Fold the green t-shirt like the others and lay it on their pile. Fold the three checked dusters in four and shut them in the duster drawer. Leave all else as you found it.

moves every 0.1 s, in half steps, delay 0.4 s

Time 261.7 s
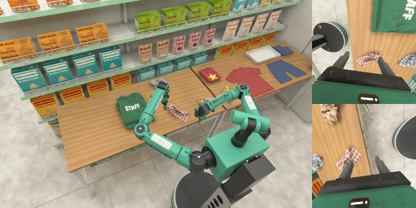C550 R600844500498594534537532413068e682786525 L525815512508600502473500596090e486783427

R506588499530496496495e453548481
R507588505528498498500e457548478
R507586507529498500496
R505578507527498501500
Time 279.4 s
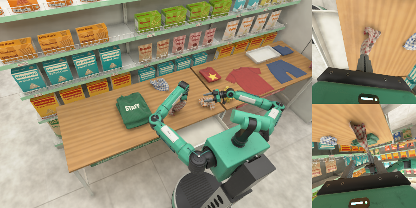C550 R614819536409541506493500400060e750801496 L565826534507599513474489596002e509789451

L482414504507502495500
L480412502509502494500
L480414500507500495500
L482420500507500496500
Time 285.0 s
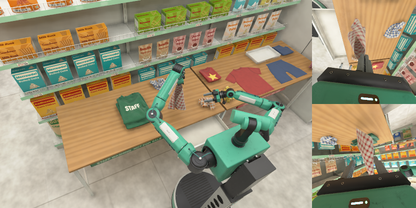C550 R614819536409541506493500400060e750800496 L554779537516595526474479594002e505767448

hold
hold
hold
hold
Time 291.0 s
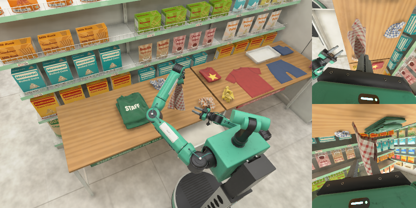C550 R590835517420514559440500420032e721859470 L554779537516595526474479594002e505768448

R436516488507518507500
R457512488505512505500
R476506493502508502500
R491502496
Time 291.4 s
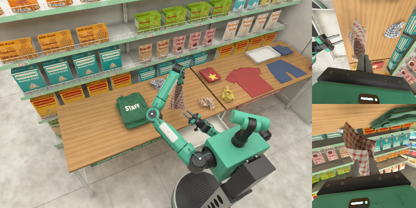C550 R572840514435504576424501435028e691876445 L554779537516595526474479594002e506767448

hold
hold
hold
hold
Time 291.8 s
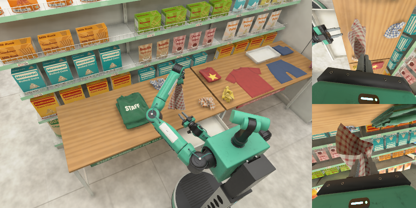C550 R564843512441500581419501441028e675878431 L554779537516595526473479594002e505767448

R502498500
R504498501
hold
hold
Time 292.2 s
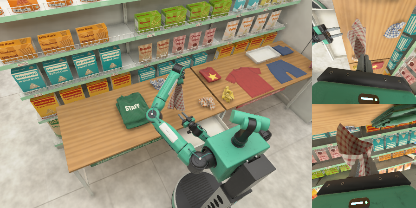C550 R564843512442500581419501442028e674877431 L554779537516595526474479594002e505768448

R502498500
hold
hold
hold
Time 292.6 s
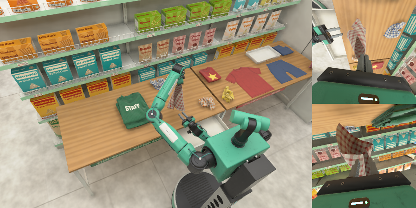C550 R564843512442500581419501442028e674877431 L554779537516595526474479594002e505768448

hold
hold
hold
hold
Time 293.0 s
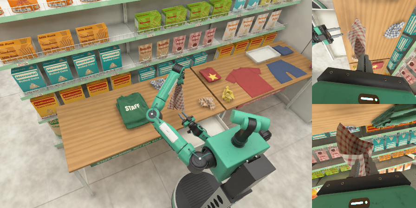C550 R564843513442500581419501442028e675877431 L554779537516595526473479594002e505768448

hold
hold
hold
hold
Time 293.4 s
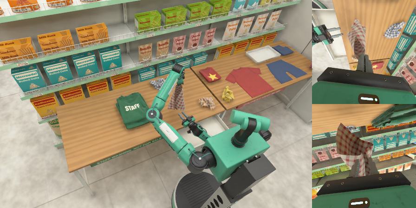C550 R564843513442500581419501442028e675877431 L554779537516595526473479594002e505768448

hold
hold
R493500504500500502505
R484500509
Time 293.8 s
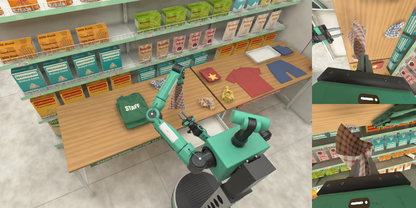C550 R564843513442500581419501442028e675877431 L554779537516595526473479594002e505768448

R477500517
R473502520e475494527
R472500524e474494532
R473498528e473492530
R475498529500500500504e473492528
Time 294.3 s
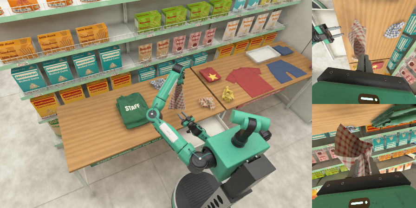C550 R562843514442500581419500442033e673877432 L554779537516595526474479594002e505768448

R480498531e475492527 L502496498
R482496530500500500497e477492527
R483498526
R487498519
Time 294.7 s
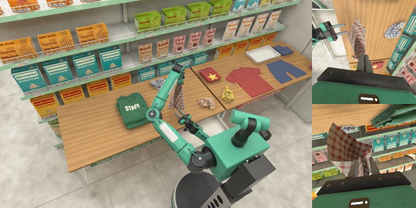C550 R556844519442500581419500442033e667876437 L554779537516595526474479594002e505767448

R494498511
R499498504
hold
hold
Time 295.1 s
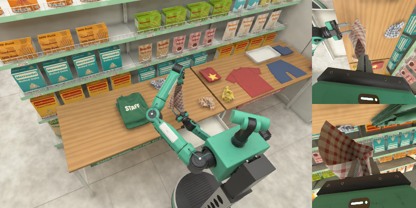C550 R551844526442500581419500442034e662874442 L554779537516595526473479594002e505767448

hold
hold
R497500505500500500503
R491500508500500500492
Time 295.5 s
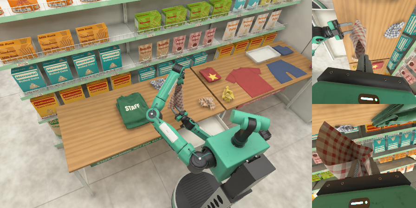C550 R550844528442500581419500442034e661874443 L554779537516595526474479594002e505767448

R491500508
R493502505
R496500503
hold
hold
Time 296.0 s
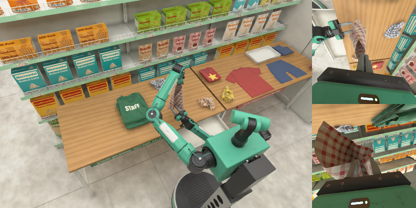C550 R549844529442500581419500442037e660874444 L554779537516595526473479594002e505767448

hold
hold
hold
hold
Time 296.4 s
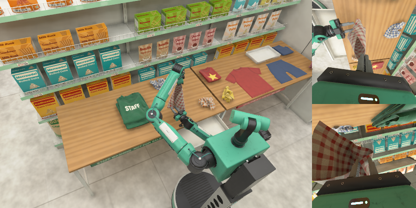C550 R548844530442500581419500442026e659873444 L554779537516595526473479594002e505767448

R502498500500500500474
hold
hold
hold
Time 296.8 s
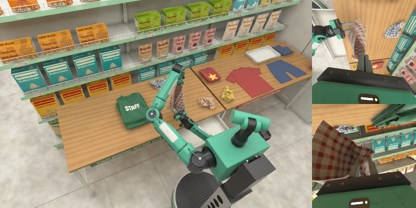C550 R548844530442500581419500442026e659873444 L554779537516595526474479594002e505767448

hold
hold
hold
hold
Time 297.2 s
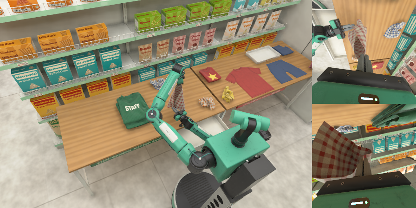C550 R548844530442500581419500442002e659873445 L554779537516595526473479594002e505767448

hold
hold
hold
hold
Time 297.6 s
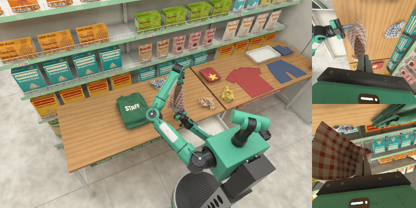C550 R548844530442500581419500442002e659873445 L554779537516595526473479594002e505767448

hold
hold
hold
hold
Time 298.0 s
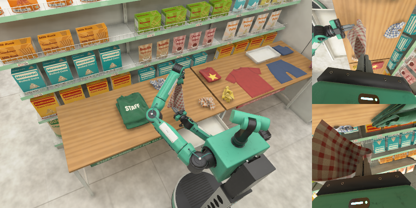C550 R548844530442500581419500442002e659873444 L554779537516595526473479594002e505767448

hold
hold
hold
hold
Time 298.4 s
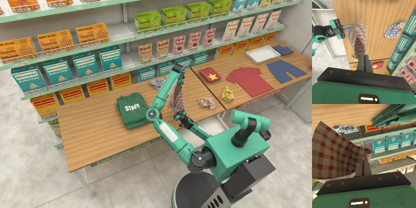C550 R548844530442500581419500442002e659873444 L554779537516595526473479594002e505767448

hold
hold
hold
hold
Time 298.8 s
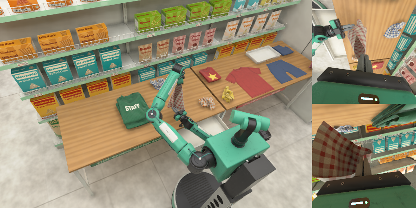C550 R548844530442500581419500442002e659873444 L554779537516595526473479594002e505767448

hold
hold
hold
hold
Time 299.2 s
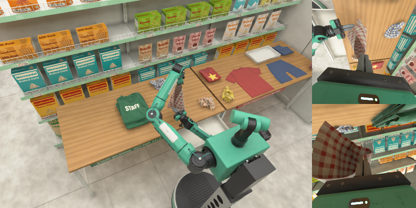C550 R548844530442500581419500442002e659873444 L554779537516595526473479594002e505767448

hold
hold
hold
hold
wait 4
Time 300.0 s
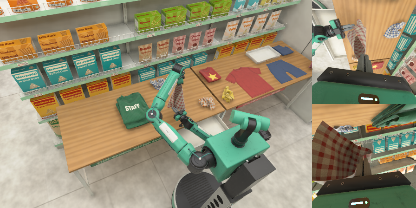C550 R548844530442500581419500442002e659873444 L554779537516595526473479594002e505767448

hold
hold
hold
hold
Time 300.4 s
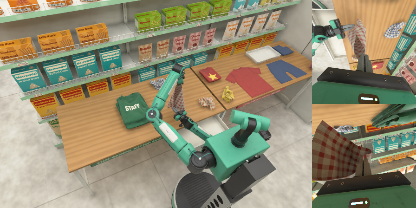C550 R548844530442500581419500442002e659873444 L554779537516595526473479594002e505767448

R504496497
R514492487497498496500 L502500498503500493500
R526488476493498493500 L502500498503498483500
R538484464486496491500 L499502496503496475500
R545482458483496487500 L499502496504496471500
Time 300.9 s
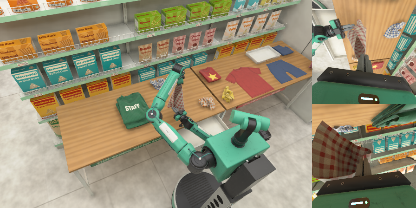C550 R548844530442500581419500442002e659873444 L554779537516595526473479594002e505767448

R545480460483496487500 L497502496505496466500
R541478469483494487500e522498526 L500500498505496466500
R532480477483492485500e518494537 L498502498504496467500
R527482482485490485500 L500502498504496467500
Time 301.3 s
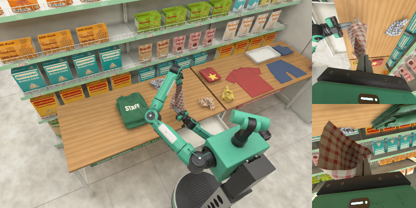C550 R553842525441507580420500440002e664874445 L554780536526592528470480593002e503771446

R525480485487488486500 L498502498504494467500
R526480487487488486500 L497502496504494467500
R524480489485488485500 L499502496502492467500
R522482489485488485500 L499502496500490467500
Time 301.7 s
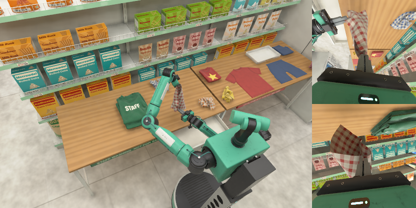C550 R561838518439523575423501437002e669874450 L553780536547582532463485592002e498780442

R521482492487486486500 L500502498500490467500
R521482494487486486500 L499502496500490467500
R522480496487488486500 L499502496500490467500
R522480498487488484500 L499502496500490467500
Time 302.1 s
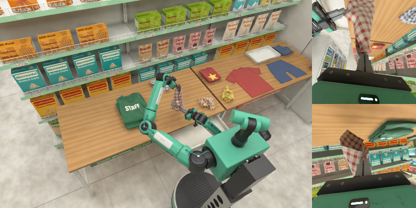C550 R566835515436538567428502430002e671872458 L552781536564568536456494589002e495790438

R520482500485488485500 L498504498500488467500
R521482502485488487500 L498502498498488468500
R521482502489486486500 L499502496496488468500
R521482504493486483500 L499502496494486469500
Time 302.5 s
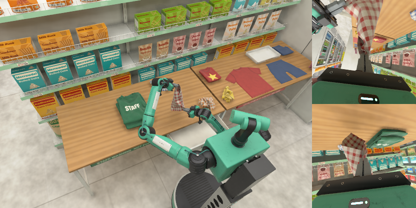C550 R570831514434550556436502423002e670869466 L551782536575551541449506586002e494800433

R522482508493486483500 L501502496494486469500
R522482508493486483500 L499502496494486471500
R524482507493486483500 L499502496494488471500
R524480505493484483500 L499502496494488469500
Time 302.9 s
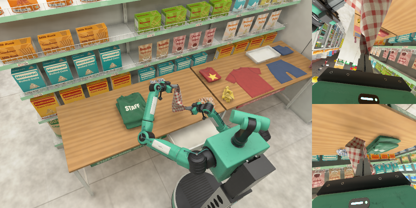C550 R575828514436562544444500417002e668864474 L550783535581533548444521581002e493809428

R522482508493484485500e506462552 L499502496492486469500
R522482508493486485500e520454561 L500502498490484471500
R522482510493486483500e525448562 L502502498488484472500
R523482512491484484500e526446558 L499502496488486472500
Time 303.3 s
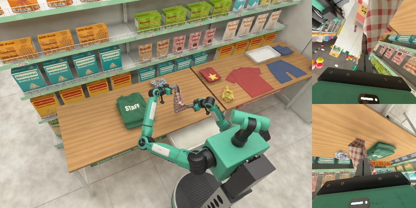C550 R579824516440573534453502412002e666858483 L549784535582517555443538573002e493818423

R523482512491484484500e527446556 L499502496489486474500e486500472
R523480512493486485500e525446552 L501502496489486474500e458460464
R519482513493488485500e518452541 L499500494489486476500e450442463
R515486513493488487500e513458532 L496502493489488478500e462450471
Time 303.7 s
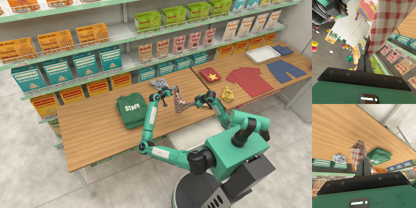C550 R583820518446581524463503407002e669849495 L549785535577504563446555563002e494824418

R512488510496490491500e511466524 L499502494493492483500e478466484
R511492506499494494500e512474518 L502502498494494489500e488482492
R507494503e508486511 Le496492499
hold
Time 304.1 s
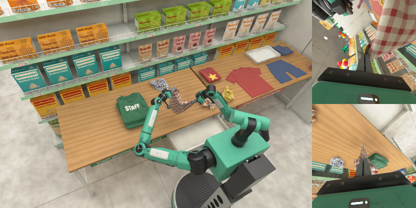C550 R588817521454588513473501404002e674837505 L548786534570495571452570552002e486818410

L502498498
hold
hold
hold
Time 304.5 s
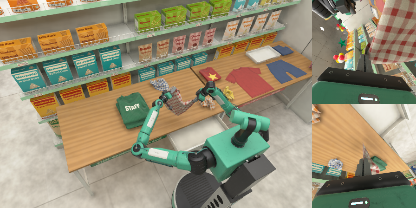C550 R590815523458590509478500402002e676832509 L548787534566492575456577546002e483813407

L504498499
L506498499
hold
hold
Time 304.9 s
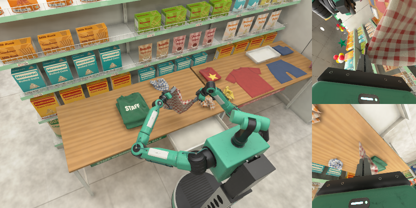C550 R589815523458590509478500402002e676832509 L548787534566493574456577547002e483813407

hold
hold
hold
hold
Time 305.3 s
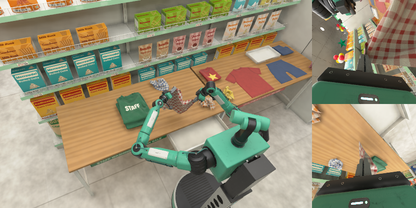C550 R589815523458590509478500402002e676832509 L548787534566493574456577547002e483813407

hold
hold
hold
hold
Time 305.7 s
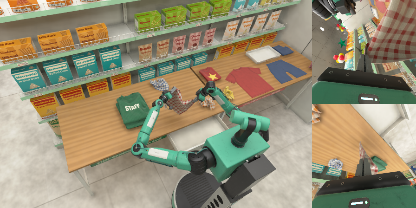C550 R589815523458590509478500402002e676832509 L548787534566493574456577547002e483813407

hold
hold
hold
hold
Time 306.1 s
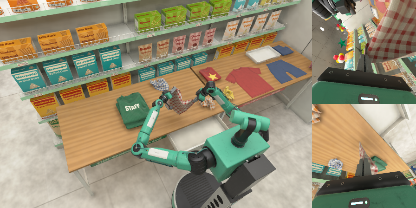C550 R589815523458590509478500402002e676832509 L548787534566493574456577547002e483813407

hold
hold
hold
hold
